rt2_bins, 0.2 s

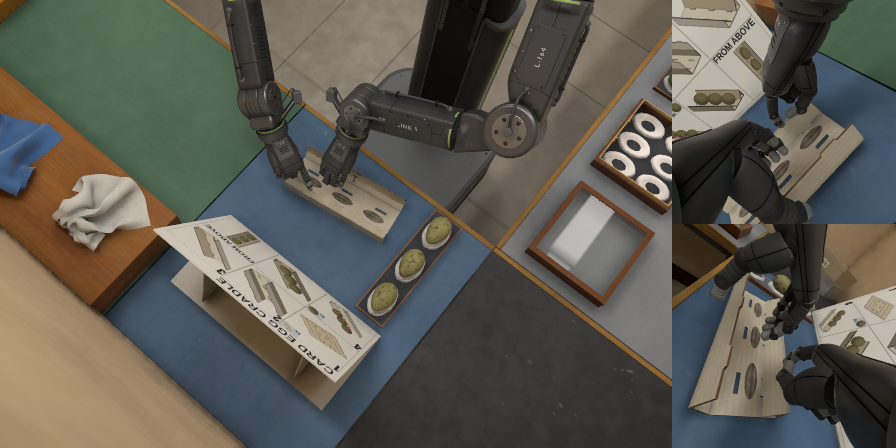R 504 -43 49, 0 0 -100, 35 94 0, 0, tips 27 66 79, 24 92 102, 5 34 54, -8 32 49, -18 31 46. L 435 27 72, -23 -1 -97, -97 -3 24, 56, tips 13 -5 104, 18 -73 105, 3 -73 105, -11 -73 102, -23 -75 92. Base. Camera 890 391 1419, -24 -20 -95, -64 77 1

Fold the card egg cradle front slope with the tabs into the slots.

0 128 128 128 128 128 128 255 128 128 128 128 128 128 128 128 128 128 128 128 128 128 128 119 126 130 129 113 128 78 128 128 128 128 128 128 128 128 128 128 127 128 128 128 128 128 128 128
